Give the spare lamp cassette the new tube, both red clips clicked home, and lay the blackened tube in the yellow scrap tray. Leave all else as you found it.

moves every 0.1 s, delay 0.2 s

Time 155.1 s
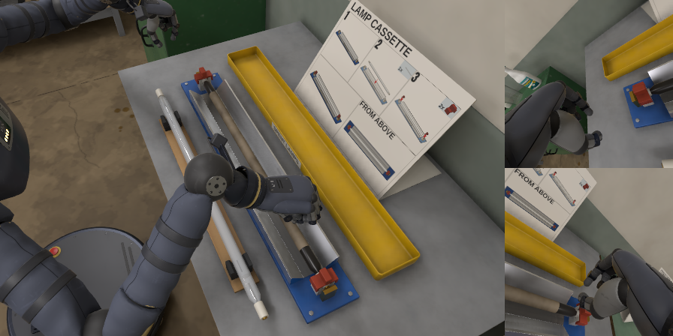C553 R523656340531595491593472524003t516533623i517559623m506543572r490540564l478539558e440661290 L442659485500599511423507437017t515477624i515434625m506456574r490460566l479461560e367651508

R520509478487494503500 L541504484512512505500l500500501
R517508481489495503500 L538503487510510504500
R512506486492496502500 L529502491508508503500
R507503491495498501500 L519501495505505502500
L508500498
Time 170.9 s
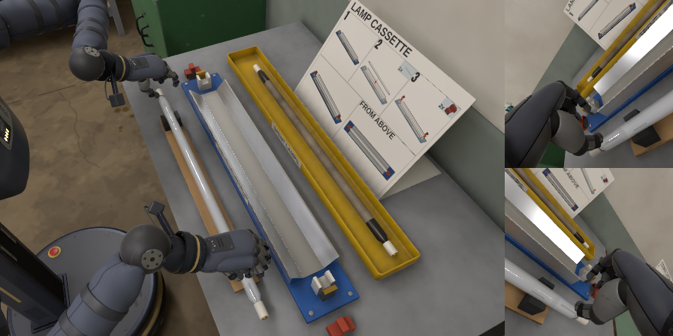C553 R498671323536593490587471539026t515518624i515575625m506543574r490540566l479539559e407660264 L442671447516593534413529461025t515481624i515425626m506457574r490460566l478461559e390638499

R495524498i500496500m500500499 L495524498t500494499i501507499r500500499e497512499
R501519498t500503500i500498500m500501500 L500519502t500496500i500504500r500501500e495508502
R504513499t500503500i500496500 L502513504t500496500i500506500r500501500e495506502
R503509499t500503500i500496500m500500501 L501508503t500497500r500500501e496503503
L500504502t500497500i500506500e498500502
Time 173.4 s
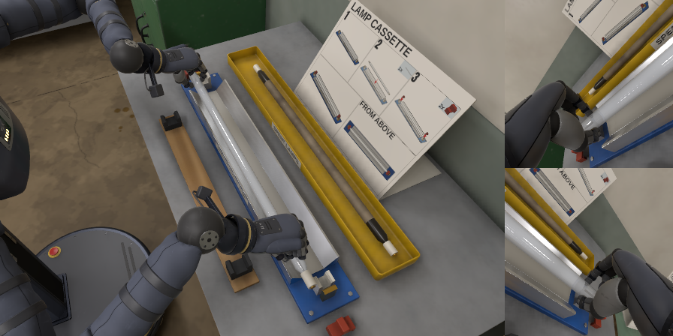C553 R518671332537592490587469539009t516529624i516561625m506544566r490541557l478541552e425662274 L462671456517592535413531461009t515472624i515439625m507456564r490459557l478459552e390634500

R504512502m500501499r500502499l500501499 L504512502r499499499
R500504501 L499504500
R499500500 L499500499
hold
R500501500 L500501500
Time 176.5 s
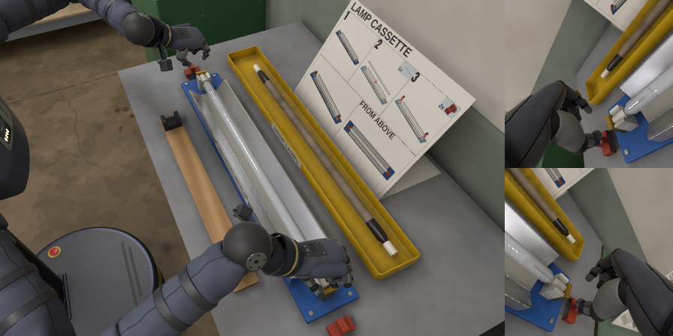C553 R535671314529592475590483541019t515523624i515571626m506544574r490541565l479539559e434655278 L459671480501592538410517460018t515477624i515430626m506457574r490460564l478461559e378630509

R507509486t500510498i501490498m500500497r500500497l500500498 L493510515t500501500i500499500m500499500
R503506492t500499500i500501500m499500500r500500501l500500501 L497507507t500501500
R501502497500500500500m500500501r500500501l500500501 Lm500500501
Rm500500502
R500500501
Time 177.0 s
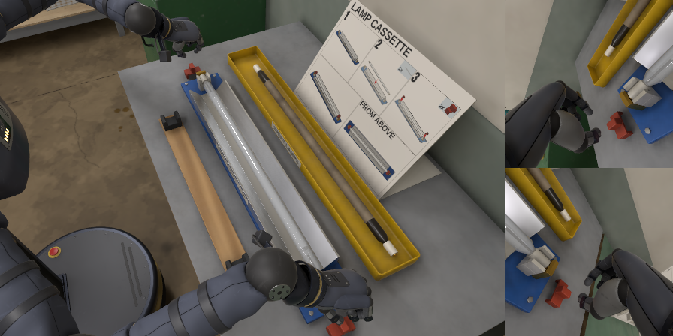C553 R540674302525592469591489541005t515532623i516561624m506543572r490540564l478539558e435653278 L454674492493591540409510459014t515474624i516433625m506456574r490460566l479461560e370629512

hold
hold
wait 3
R500511500 L499510500
R499521500 L499521500
R499525500 L499525500
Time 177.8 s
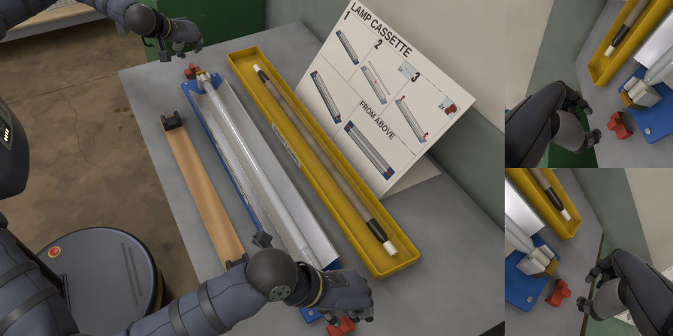C553 R540674302525592469591489541015t515526624i515567625m506543574r490540566l478539560e435653278 L454674492493591540409510459015t515475624i516432625m506457575r490460566l479461560e370629512

R500522500t500503500i500497500 L500523500t500497500i500503500
R500516500t500504500i500496500 L500517500t500496500
R500510499 L500510500i500504500
R500505499t500504500i500496500 L499504500t500497500i500504500
Ri500496500 Lt500497500i500504500
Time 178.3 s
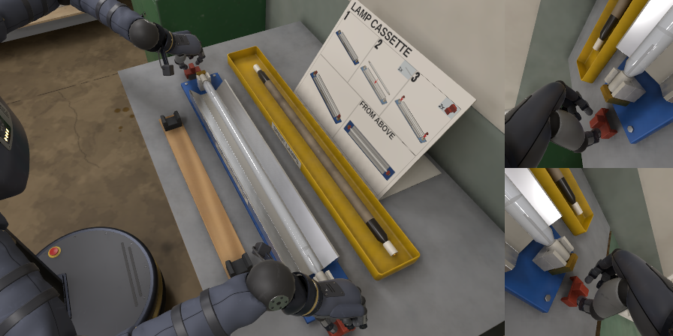C553 R540685302525592469591489541012t515528624i516565625m506543574r490540566l478539560e433657279 L454685492492591540409510459012t515472624i516434625m506457574r490460566l479461560e370634512

Rt500503500i500496500 Li500504500
Rt499503500i500496500 L500500500t500497500i500504500
Rt499503500i500496500 Lt499497500i500504500
Rt500501500i500499500 Lt499497500i500504500
Rt501505499i501495498r500500499l501500499 Lt500499500i500502500
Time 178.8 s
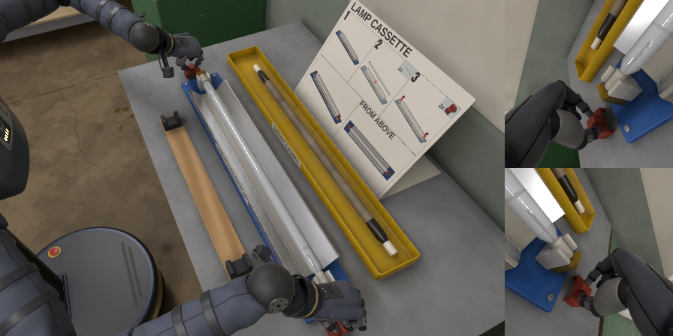C553 R540686302525592469591489541005t515532624i516560625m506543574r490540566l478539560e433658279 L454686492493591540409510459005t515468624i516440625m506457574r490460566l479461560e370635512

Rt502510497i502489496m500500497r500500497l501500497 Lt501493498i501507497m500500498r500500499l500500499
R500498501t502515495i503485494 L500498500t502488496i502513495m500500497r500500497l501500497
R500486501m500500497r500500497l501500497 L500486500t502485495i503514494m500500497
R499472502t501515495i502486495m500500497r500500497l501500497 L501472499i503514495m500500497r500500497e501485502
R496461509m500500497 L505462492m500500497r500500497l501500498
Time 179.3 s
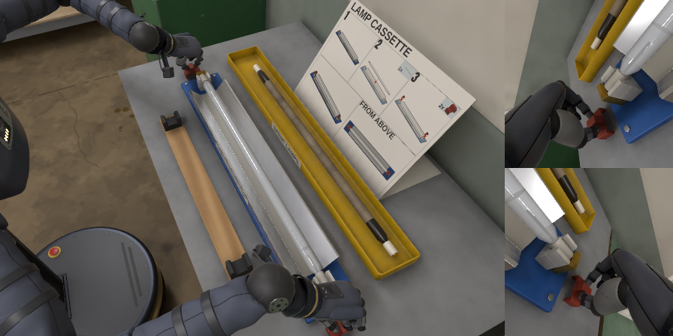C553 R540686302525592469591489541003t515533624i516558625m506544573r490540564l479539558e433658279 L454686492493591540409510459003t515467624i516442625m506457574r490460565l478460559e370635512

R492459519m500500497r500500497l500500498 L510460481m500500497l500500498
R488473533m500500497r500500497l500500498 L519473468i501514495m500500497r500500497l500500498
R485491542 L524490461m500500497r500499497l500500498
R487504537t502515495m500500497r500501497l500501498 L521503467e532500481
R491508524 L513508478m500500497r500499498l500499498
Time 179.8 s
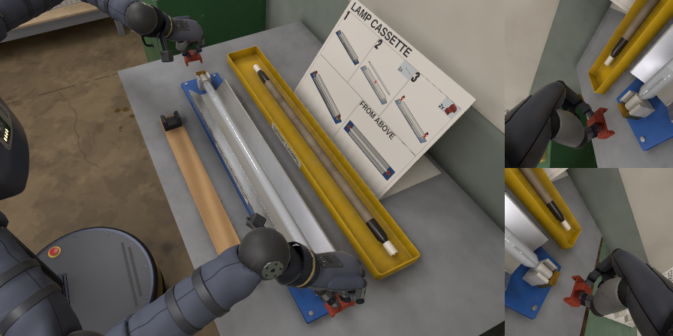C553 R536669311525591469591489541002t515534624i516558625m506544568r490540560l479539554e437654280 L458669484493592540409511459001t515466624i517442625m506456568r490460560l479460555e378628509

R495506511m500500497 L505505490
R498501504 L501502497
Rm500501498r500501499l500501499 L500500500m500499498r500499499l500499498
hold
R500501499
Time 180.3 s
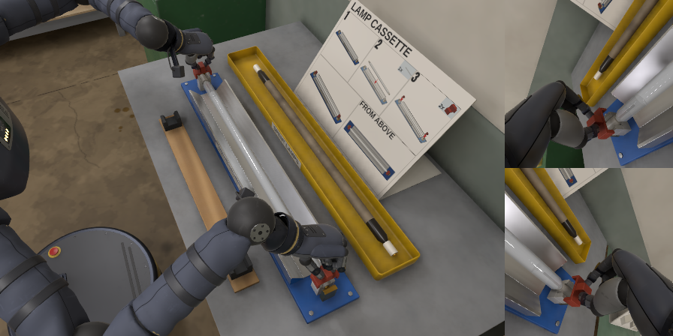C553 R533671322525592468591489541002t515534624i516558625m507544564r490541557l479540552e438657284 L464671474493591540409510459002t515466624i516442625m507456565r490459558l478459553e388629502

R500505499r499502499 L500504501r499499499
R500508499 L500508501
R501510499 L500510501500499500500
R501510500 L500509500
R500509500 L500509499
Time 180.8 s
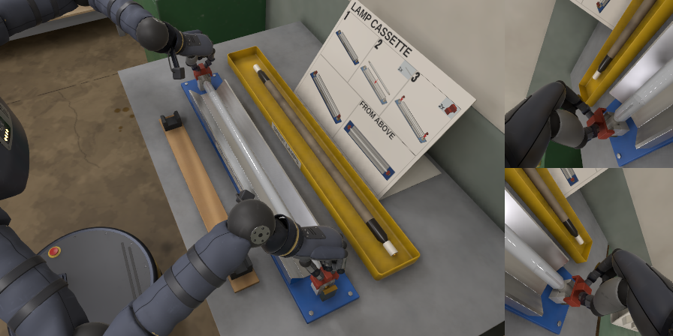C553 R533673322525592469591489541003t515534624i516558625m507545563r490543556l478541551e437658284 L464673474493591540409511459002t515466624i516442625m507455563r490458556l478459551e388630502

R499508500 L500508500
R499506500 L500506500
L500505500
R501501500 L500501500
R500498500 L500497501
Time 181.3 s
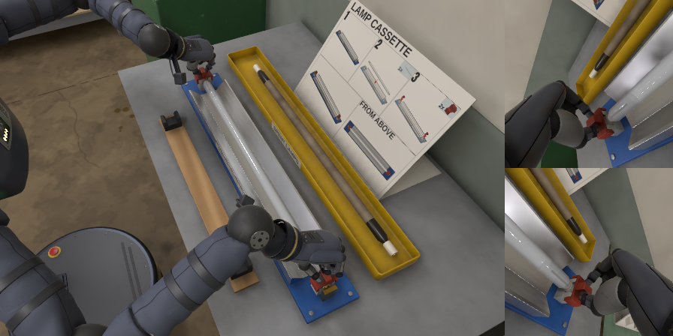C553 R533676322526591469590489541002t515535624i516558625m507545563r490543556l478541551e437659283 L464676474493591540410511458002t515466624i516442625m507455563r490458556l478459551e388632502

R500498500
hold
L499498500
R500498500
Rt502511497i502489496 Lt502489497i502510497
R500499500t501504499i501496499 L500499500t500496499i500504499
